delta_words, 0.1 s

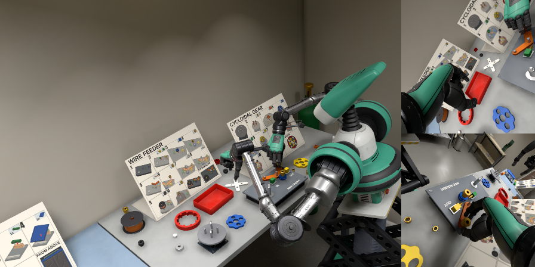R 244 1095 1647, 0 100 0, -43 0 -90, 27, tips 15 26 124, 23 68 125, 6 68 125, -10 40 66, -21 40 59. L 19 964 1413, -16 98 6, 25 10 -96, 33, tips 15 -14 124, 15 -79 126, 7 -44 74, -10 -41 66, -21 -39 59. Base. Camera 1169, -6 48 88, 99 12 0

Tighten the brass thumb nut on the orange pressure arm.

R up 1 near 1 ccw 30 close 1t500500500i500500500m500499499r500500499l501500500 L near 1 open 1t500500501i500500500m500499499r500500500l500500500 B500500500
